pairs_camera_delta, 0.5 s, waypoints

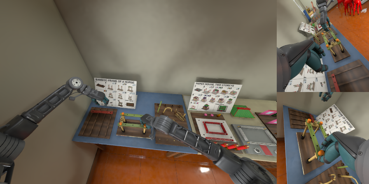R 51 240 663, 0 65 76, -65 -58 49, 29, tips 15 25 124, 24 69 125, 7 69 126, -10 40 65. L -267 89 675, -1 65 76, -100 0 -1, 36, tips 15 -21 125, 24 -72 125, 6 -72 125, -10 -40 66. Base. Camera 854, 0 -65 -76

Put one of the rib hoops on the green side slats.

R: position x=+42 y=-30 z=-6 rotation rx=+0.1 ry=-7.9 rz=-10.0 grip=-1 thumb thumb_x=+0 thumb_y=+0 thumb_z=+0 index index_x=+0 index_y=+0 index_z=+0 middle middle_x=+0 middle_y=-1 middle_z=+0 ring ring_x=+0 ring_y=+0 ring_z=+1 | L: position x=+0 y=+0 z=+0 grip=-1 thumb thumb_x=+0 thumb_y=+0 thumb_z=+0 index index_x=+0 index_y=+0 index_z=+0 middle middle_x=+0 middle_y=+0 middle_z=+0 ring ring_x=+0 ring_y=+0 ring_z=-1 | base forward=+0 left=+0 turn_left=+0.0
